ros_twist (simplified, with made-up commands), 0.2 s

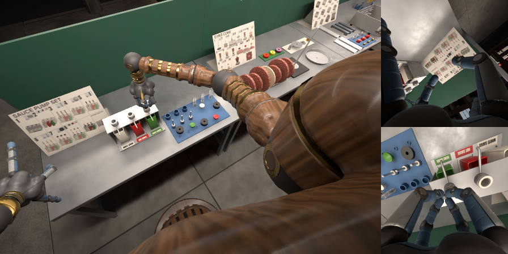R 758 -106 1018, 0 0 -100, 88 48 0, 12, tips 0 -16 178, 16 0 178, 0 16 178, -15 0 178. L 570 440 1081, 75 2 -66, -3 100 0, 57, tips 0 39 179, 146 0 158, 0 -38 179, -145 0 158. Base. Camera 96 -29 1774, 45 -25 -86, -48 -88 0

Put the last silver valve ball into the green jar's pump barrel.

right_twist: {linear: {x: 0.016, y: 0.058, z: -0.041}, angular: {x: 0.00, y: 0.00, z: 0.07}}
right_gripper: {position: 0.000}
right_thumb: {thumb_x: 0.000, thumb_y: 0.000, thumb_z: 0.000}
right_index: {index_x: 0.000, index_y: 0.000, index_z: 0.000}
right_middle: {middle_x: 0.000, middle_y: 0.000, middle_z: 0.000}
right_ring: {ring_x: 0.000, ring_y: 0.000, ring_z: 0.000}
left_twist: {linear: {x: 0.000, y: 0.000, z: 0.000}, angular: {x: 0.00, y: 0.00, z: 0.00}}
left_gripper: {position: 0.058}
left_thumb: {thumb_x: 0.000, thumb_y: 0.000, thumb_z: 0.000}
left_index: {index_x: 0.000, index_y: 0.000, index_z: 0.000}
left_middle: {middle_x: 0.000, middle_y: 0.000, middle_z: 0.000}
left_ring: {ring_x: 0.000, ring_y: 0.000, ring_z: 0.000}
cmd_vel: {linear: {x: 0.000, y: 0.000}, angular: {z: 0.00}}
